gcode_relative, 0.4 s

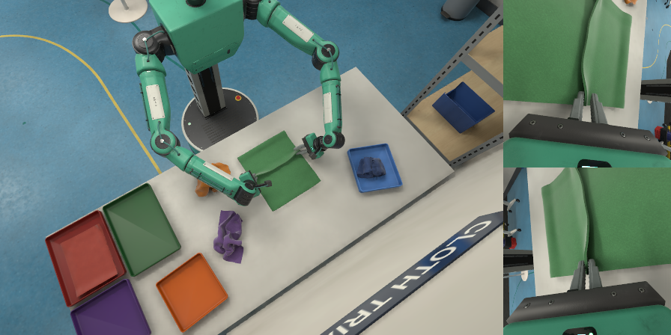R 673 -119 811, -42 47 -77, 88 0 -48, 7. L 669 133 810, -43 -47 -77, -88 0 48, 14. Base. Camera 1019 -326 2015, -31 17 -94, 53 85 -1

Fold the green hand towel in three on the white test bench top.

T1 G91 G1 X5.7 Y-7.1 Z5.5 A-0.2 B-3.9 C0.0 S25.7
T2 G91 G1 X5.9 Y5.8 Z5.5 A-0.1 B-4.0 C0.0 S25.7
